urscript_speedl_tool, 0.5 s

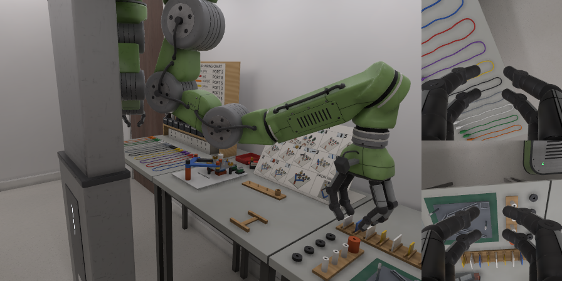R 297 287 519, -1 100 0, -57 0 82, 30, tips 19 -23 147, 18 23 147, -18 23 146, -18 -23 146. L -371 285 1388, 0 100 0, -98 0 -21, 30, tips 18 23 147, 18 -23 147, -18 -23 146, -18 23 147. Base. Camera 480, 0 25 97, 100 -2 0

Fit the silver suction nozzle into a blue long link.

halt
